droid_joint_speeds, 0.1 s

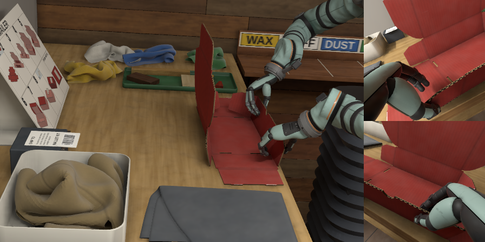R joints 32 56 -58 131 39 -63 105, 363 -86 47, -9 49 -87, 99 10 -5, 0, tips 12 34 104, 16 43 104, 3 45 104. L joints 32 68 -66 138 25 -68 126, 352 151 45, 4 -44 -90, -100 -10 0, 35, tips 13 -15 104, 18 -63 105, 4 -63 105. Torso joints 260. Base. Camera 615 1386 645, -2 -92 -40, -100 -1 7

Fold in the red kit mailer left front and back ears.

[0.00, 0.00, -0.01, -0.05, -0.01, 0.06, -0.04, 1.00, 0.000, 0.000, 0.000, 0.000, 0.000, 0.000, 0.000, 0.000, 0.000, 0.00, 0.00, 0.00, 0.00, 0.00, 0.00, 0.00, 0.57, 0.000, 0.000, 0.000, 0.000, 0.000, 0.000, 0.000, 0.000, 0.000, 0.000, 0.000, 0.000, 0.00]
